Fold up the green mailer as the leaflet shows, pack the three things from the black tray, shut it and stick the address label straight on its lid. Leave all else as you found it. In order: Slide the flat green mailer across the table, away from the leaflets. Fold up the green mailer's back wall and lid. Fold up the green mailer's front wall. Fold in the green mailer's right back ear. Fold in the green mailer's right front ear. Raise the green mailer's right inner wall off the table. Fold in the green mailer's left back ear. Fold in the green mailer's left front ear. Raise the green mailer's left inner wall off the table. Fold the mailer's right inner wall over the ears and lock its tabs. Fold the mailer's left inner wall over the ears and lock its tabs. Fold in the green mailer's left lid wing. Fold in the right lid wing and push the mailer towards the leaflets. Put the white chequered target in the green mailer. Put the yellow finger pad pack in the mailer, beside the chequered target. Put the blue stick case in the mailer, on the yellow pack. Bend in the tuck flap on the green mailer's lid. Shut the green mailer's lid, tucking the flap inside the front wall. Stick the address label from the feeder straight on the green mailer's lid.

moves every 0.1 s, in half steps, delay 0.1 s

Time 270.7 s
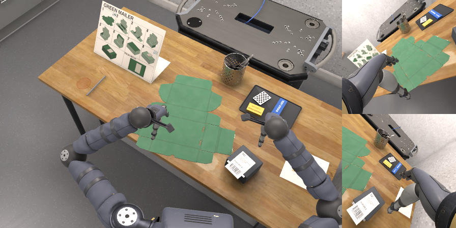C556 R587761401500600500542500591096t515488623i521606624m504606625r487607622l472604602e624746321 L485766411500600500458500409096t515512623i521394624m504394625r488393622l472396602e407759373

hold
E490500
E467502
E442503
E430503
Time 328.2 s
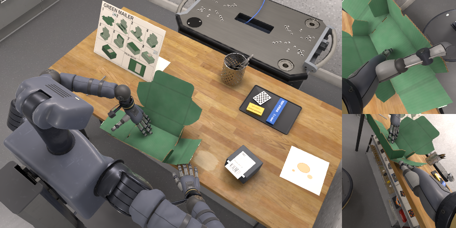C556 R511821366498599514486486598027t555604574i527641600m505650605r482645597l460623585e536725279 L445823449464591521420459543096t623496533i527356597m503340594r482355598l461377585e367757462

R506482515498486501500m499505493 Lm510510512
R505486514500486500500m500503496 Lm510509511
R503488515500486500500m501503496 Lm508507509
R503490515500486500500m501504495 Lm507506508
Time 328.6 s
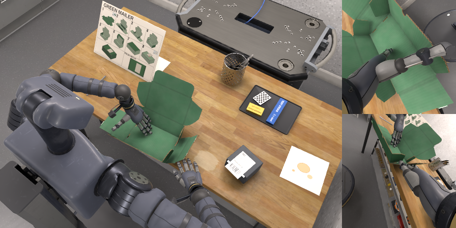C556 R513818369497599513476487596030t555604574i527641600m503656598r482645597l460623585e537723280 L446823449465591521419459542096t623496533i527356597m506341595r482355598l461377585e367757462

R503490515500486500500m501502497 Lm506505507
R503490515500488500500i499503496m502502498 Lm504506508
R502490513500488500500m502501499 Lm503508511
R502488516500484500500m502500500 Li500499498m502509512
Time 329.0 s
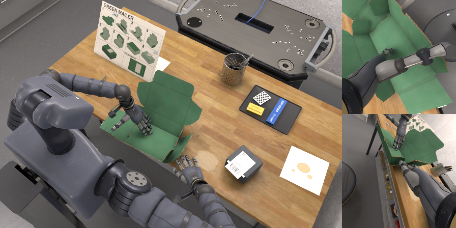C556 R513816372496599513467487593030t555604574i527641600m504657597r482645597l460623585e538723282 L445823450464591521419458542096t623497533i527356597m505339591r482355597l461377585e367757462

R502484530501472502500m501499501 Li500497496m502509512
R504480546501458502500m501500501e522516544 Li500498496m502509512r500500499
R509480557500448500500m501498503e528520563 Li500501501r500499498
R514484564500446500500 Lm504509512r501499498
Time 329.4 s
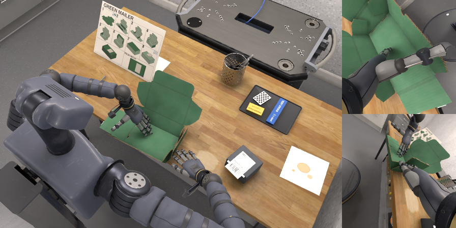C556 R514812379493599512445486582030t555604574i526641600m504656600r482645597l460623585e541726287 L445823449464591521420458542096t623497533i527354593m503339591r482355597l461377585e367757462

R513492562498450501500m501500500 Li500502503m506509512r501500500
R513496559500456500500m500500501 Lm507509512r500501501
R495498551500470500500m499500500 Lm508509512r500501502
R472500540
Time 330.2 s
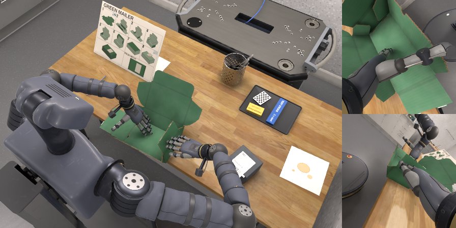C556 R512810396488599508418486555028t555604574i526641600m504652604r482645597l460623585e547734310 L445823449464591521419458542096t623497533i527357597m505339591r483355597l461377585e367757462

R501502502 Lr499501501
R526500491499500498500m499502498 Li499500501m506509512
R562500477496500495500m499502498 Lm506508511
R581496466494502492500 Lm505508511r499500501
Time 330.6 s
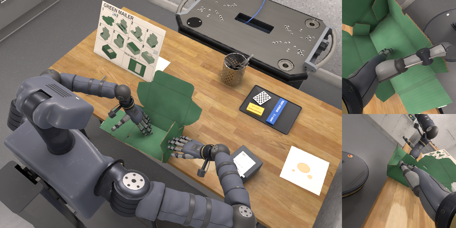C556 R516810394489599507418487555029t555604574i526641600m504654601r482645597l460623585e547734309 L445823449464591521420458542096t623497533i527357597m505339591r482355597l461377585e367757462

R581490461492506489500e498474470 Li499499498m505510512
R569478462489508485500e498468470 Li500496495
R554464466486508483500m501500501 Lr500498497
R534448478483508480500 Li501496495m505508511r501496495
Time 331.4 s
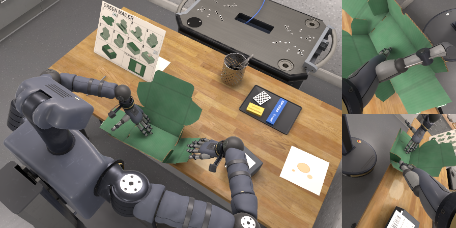C556 R534794385514598489424518562029t555604574i526641600m504655601r482645597l460623585e546723300 L445824449463591521420458542096t623497533i527352592m504338590r483351593l461377585e367757462

R431478555484500482500m500499501e518490586 Li500502502r499501501
R423500558486500483500e514496601 Li500502502
R421518557487500485500 Li500502502m506509512r499498497
R421536555489500488500 Li500502502m506509512r499496495
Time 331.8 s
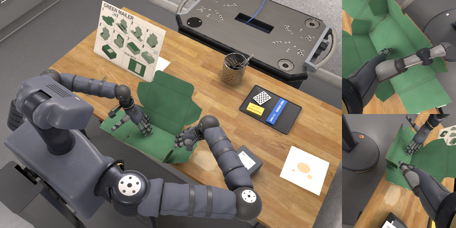C556 R519790396528593477428536559029t555604574i526641600m504654602r482645597l460623585e550722318 L445824449464591521420458542096t623497533i527355595m504339590r482353596l461377585e367757462

R426550551492500489500
R436564544493500490500 Li499502502m506510512r499497495
R442574539495500494500 Li499502503r500502503
R449582532498500497500 Li499504505m507509512r501505506
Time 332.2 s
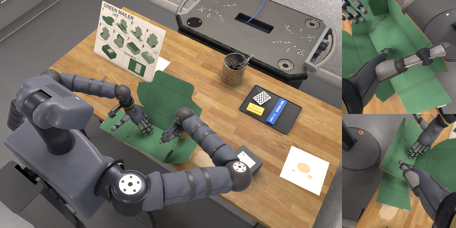C556 R504802406535589471431546556029t555604574i526641600m504653602r482645597l460623585e547728342 L445824449464591521420458542096t623497533i527357596m504339591r481350590l461377585e367757462

R459590525499500498500e473544552 Lm507507510r501505506
R479584512 Li499503504m507505508r501503503
R499570498 Li499502503m506506509
R507544493 L490496497i499501501m506508510r500501502
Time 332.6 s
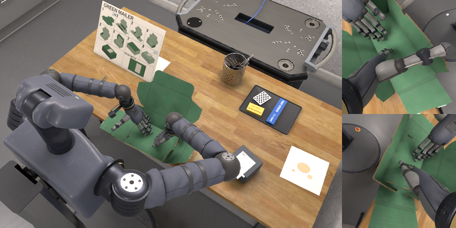C556 R497820410537588469432548556029t555604574i526641600m504654602r482645597l460623585e542737354 L445823450464591521420458542096t623497533i527357598m505338590r482355596l461377585e367757462

R507524493 L490472497i500498497m506509513r500502503
L480454502500492507500i501496495m503510512r500501501
L462442505499474498500i501496495m497510510e455468510
Rm498496505 L440446509498468494500i501496495m495499499r500499499
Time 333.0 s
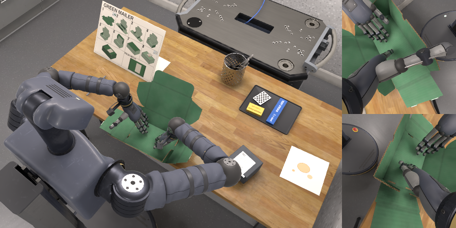C556 R498822410533591474430542558030t555604574i526641600m506656599r482645597l460623585e542740350 L442816449460590519419456538096t623497533i526357598m510349605r482356599l461377585e366755463

Rm498496505 L426454514496470491500i501497496m496495495r500499499
Ri500500499m498496505 L419468524496472491500m497495495
Rm498495505 L416482534497474492500i500499499m499496495
Ri500500499 L422496542496470495500
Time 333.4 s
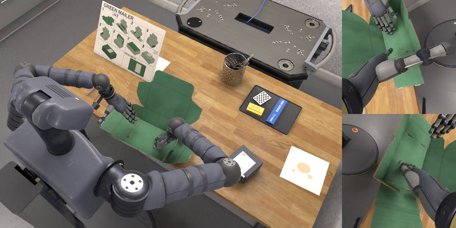C556 R497822410533591474430542558029t555604574i526640601m505655600r482645597l460623585e542740350 L425807452464593509409462519096t623497533i527354595m505347603r482355598l461377585e346746461

Ri500504495m498495505 L430506546498466497500m500497496
L447516550500462500500
Rm498495506 L471526555498460504500m500499498
L497530561497464507500m500498497
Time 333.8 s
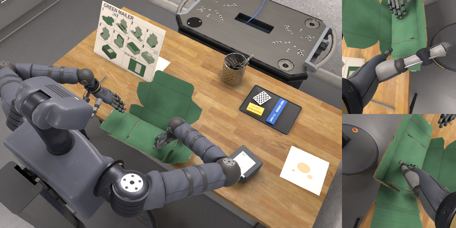C556 R497822410533591474430542558029t555604574i526640601m504654600r482645597l460623585e542740350 L411809461464593498407464494096t623497533i527354594m505346601r482355598l461377585e330738455

Ri501503496 L519528568499468508500m500497496
Rm498495507 L540520572499478508500
Rm498494507 L555512576500488507500e572526532
L545506556501496504500m500499498
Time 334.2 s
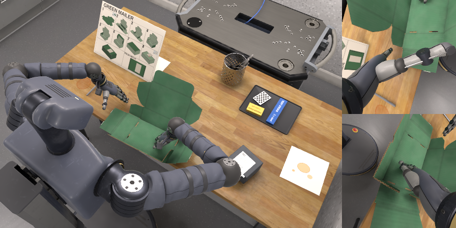C556 R497822410533591474430542558029t555604574i526641601m504655601r482645597l460623585e542740350 L417814475460591488412459476096t622497533i527354594m505344600r482355598l461377585e337743458

Rm498496505 L520504525
R504514495m498494506
Rm497494506 Lm500497496
Rm498493507
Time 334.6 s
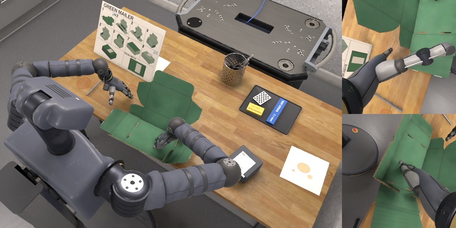C556 R497822410533591475430542558029t555604574i527641601m504654601r482645597l460623585e542740350 L421814480459591488413458475096t622497533i527354594m505346602r482355598l461377585e344745461

hold
L502502503m500498498
L504504505
Lm500500499
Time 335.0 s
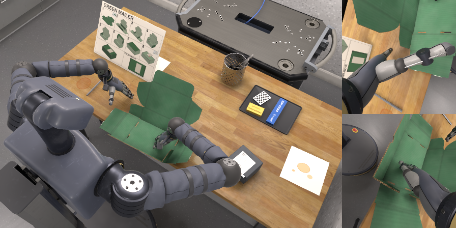C556 R497822410533591475430542558029t555604574i527641601m504654601r482645597l460623585e542740350 L421814481459591489413458475096t622497533i527354594m505344599r482355598l461377585e344745461

Lm500502502
Lm500503503
Rm498493508
Lt500501499
Lt501488506
Rm498492508 Lt493453523i500502502
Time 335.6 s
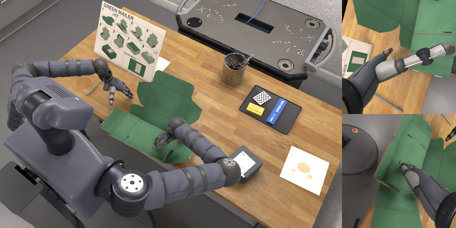C556 R497822410533591475430542558029t555604574i527641601m504654601r482645597l460623585e542740350 L421814481459591489413458475096t623496533i527354594m505347601r482355598l461377585e344745461

Lt470425534
Lt437417533i500502502l499500500
Lt443444519
hold
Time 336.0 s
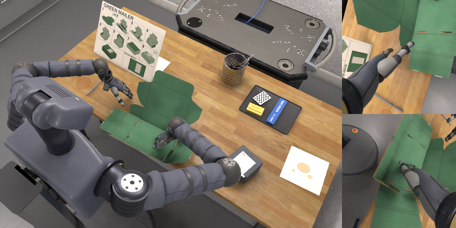C556 R497822410533591475430541558029t555604574i527641601m504654601r482645597l460623585e542740350 L421815481459591489413458475045t584412571i527356596m505347602r482355598l461377585e344745461

hold
Lt492497501
Rm499492508 L507500500
L521500492
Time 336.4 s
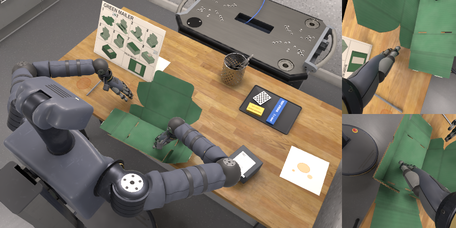C556 R497822410533591475430541558029t555604574i527641601m504654601r482645597l460623585e542740350 L421814481459591489413458475030t558397574i527356597m505347602r482355598l460377585e344745461

Rm499492509 L538502485
L544502483
L534502475
L495500452
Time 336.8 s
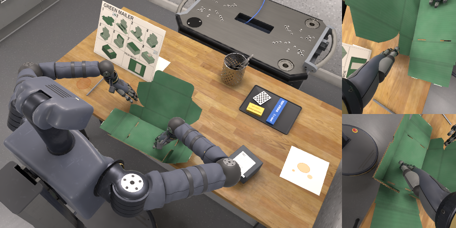C556 R497822410533591475430541558029t555604574i527641600m505654602r482645597l460623585e542740350 L429814477459591489413458475030t556396575i527356597m505347602r482355598l460377585e349747462

L464500433
L459502436
Rm498492508 L475506444
L490510445
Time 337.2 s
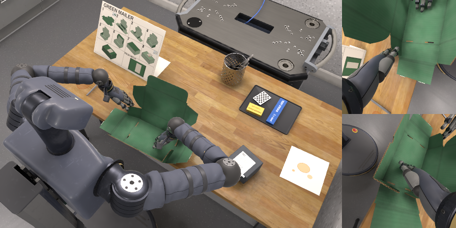C556 R497822410533591475430542558028t555604574i527641600m504653602r482645597l460623585e542740350 L423814464460591489413459475030t556396575i525356596m505347602r482355597l460377585e343746460

L503508443498498501500
L518508436498488504500i502501501
L531508431497474507500i503501501
L552500428496452508500e564542506
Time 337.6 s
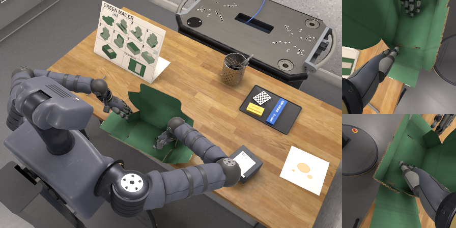C556 R497822410533591475430541558029t555604574i527641600m504653602r482645597l460623585e542740350 L424816450460590486415457469030t556396575i526357597m505347602r482355597l460377585e343749458

L568492431494438509500
L579490443493434507500
L583496458493436507500
L581502471492440506500i502499499
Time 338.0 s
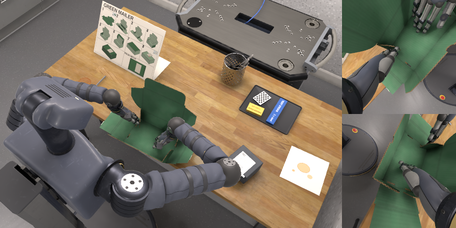C556 R497822410533591475430541558029t555604574i527641600m504654602r482645597l460623585e542740350 L439814436466587464440451437029t556396575i527358598m505347602r482355597l460377585e359760459

L572504483494448505500
L550504494495466504500i501499499
L526504498497482502500
L510504503
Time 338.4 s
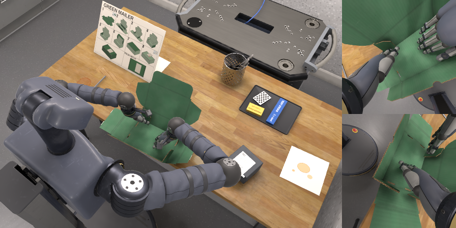C556 R497822410533591475430541558029t555604574i527641600m504654601r482645597l460623585e542740350 L452815431477584451465446423030t556396575i528357597m505347602r482355597l460377585e375767456

L496502505500506497500
L471500514502524496500i500499499
L448498520505540496500i499499499
L440498526505546496500
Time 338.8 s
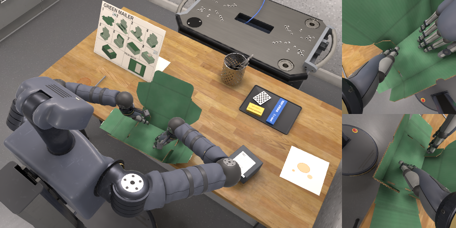C556 R497822410533591475430541558029t555604574i527641600m504654601r482645597l460623585e542740350 L448815433474585455457448427030t556396575i528356597m505347602r482355597l460377585e373766456

L441500531505546496500i499499499e435460515
Rm498492509 L444500535505546496500
L449500542504546495500i500501500
Rm498491509 L452500550504546495500i500501500
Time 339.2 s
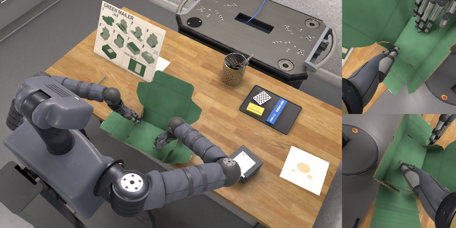C556 R497822410533591475430541558029t555604574i527641600m504654602r482645597l460623585e542740350 L435814440463588470432452445030t556396575i527355596m505347602r482355597l460377585e359758459

L453500558504546495500i500501500
L456500566503546493500
Rm499492508 L458496555500534497500
L457488512494500512500
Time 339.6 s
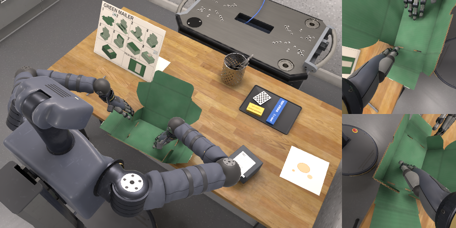C556 R497822410533591475430541558029t555604574i527641600m504653602r482645597l460623585e542740350 L425814453460590486415457470030t556396575i527357596m505347602r482355597l460377585e346750459

L455484471488470521500
L453482452486458525500i500500501
L452482444486458525500
L452484436488462524500
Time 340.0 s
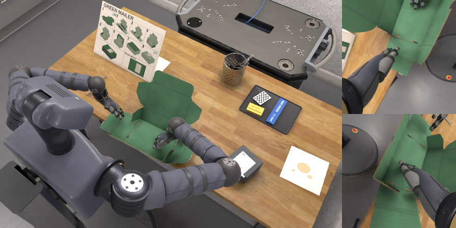C556 R497822410533591475430541558029t555604574i527641600m504654602r482645597l460623585e542740350 L414810446452582469430443458030t556396575i527357597m505347602r482355597l460377585e341747458

L451488429488468521500
L451492419487476517500
L454496412490482510500e473494487
L455498407493488507500e476496488
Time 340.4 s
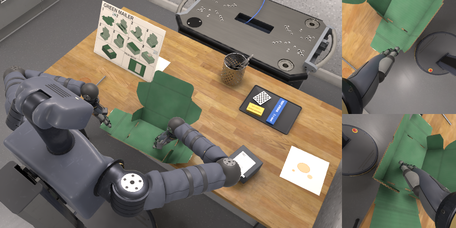C556 R497822410533591475430541558029t555604574i527641600m504653602r482645597l460623585e542740350 L403807429450572452448431450030t556396575i527357597m505347602r482355597l460377585e336746456

L473500411496494505500
L520500432
L553500457
Rm499492509 L540500481
